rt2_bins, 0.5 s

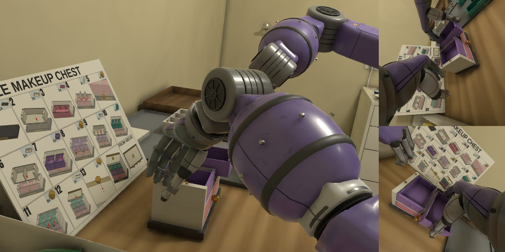R 562 5 121, -2 -2 -100, 100 5 -2, 95, tips 15 -11 123, 21 99 125, 4 99 125, -13 100 122. L 590 199 134, 38 18 -91, -42 91 0, 36, tips 15 -21 124, 21 -73 125, 4 -72 125, -13 -72 121. Base. Camera 419 728 426, 24 -92 -32, -95 -28 9

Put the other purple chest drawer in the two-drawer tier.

0 128 128 113 128 128 128 43 128 128 128 128 128 128 128 128 128 128 128 128 128 128 128 128 128 128 159 128 128 128 128 128 128 128 128 128 128 128 128 128 128 128
